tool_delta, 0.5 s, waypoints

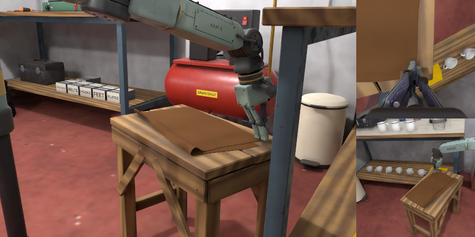R 228 308 861, 26 97 0, 85 -22 47, 0. Camera 808, 0 30 96, 100 0 0

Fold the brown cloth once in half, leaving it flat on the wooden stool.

R478488501500500500500
